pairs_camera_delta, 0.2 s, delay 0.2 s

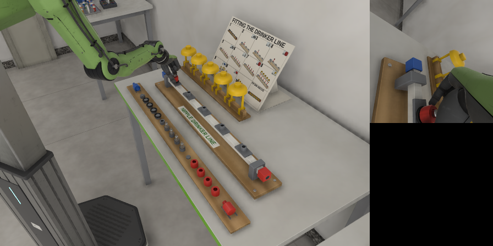R -46 -208 1346, 39 74 54, 16 -63 76, 19, tips 15 23 124, 15 70 125, 7 43 74, -10 40 66. Base. Camera 786, -7 -77 -63

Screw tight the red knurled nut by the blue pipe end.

position x=-1 y=+1 z=+0 rotation rx=-1.0 ry=-2.4 rz=-15.5 grip=+1 thumb thumb_x=+0 thumb_y=+1 thumb_z=+0 index index_x=+0 index_y=-1 index_z=+0 middle middle_x=+0 middle_y=+0 middle_z=-1 ring ring_x=+0 ring_y=+0 ring_z=+0 | base forward=+0 left=+0 turn_left=+0.0
